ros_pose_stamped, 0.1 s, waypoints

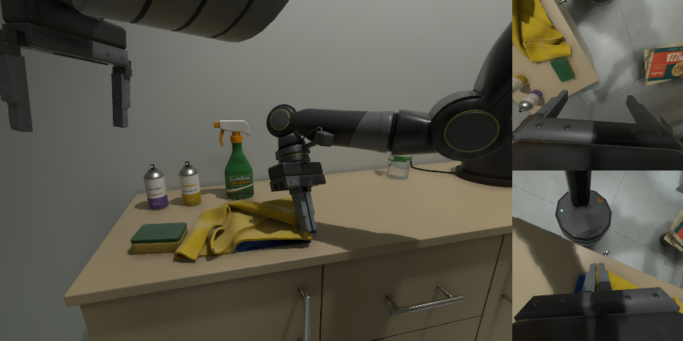R 469 -165 43, -37 30 -88, 31 93 18, 3. L 667 102 266, 10 12 -99, -21 97 9, 110. Camera 299 244 286, 55 -79 -29, -83 -56 -4
right_pose: {position: {x: 0.4686, y: -0.1647, z: 0.0425}, orientation: {x: -0.135, y: -0.960, z: -0.126, w: 0.210}}
right_gripper: {position: 0.0033}
left_pose: {position: {x: 0.6673, y: 0.1021, z: 0.2660}, orientation: {x: -0.102, y: 0.992, z: 0.052, w: 0.057}}
left_gripper: {position: 0.1100}

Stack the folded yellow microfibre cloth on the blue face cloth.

right_pose: {position: {x: 0.4528, y: -0.1605, z: 0.0390}, orientation: {x: -0.134, y: -0.961, z: -0.125, w: 0.208}}
right_gripper: {position: 0.0048}
left_pose: {position: {x: 0.6672, y: 0.1020, z: 0.2662}, orientation: {x: -0.101, y: 0.992, z: 0.053, w: 0.055}}
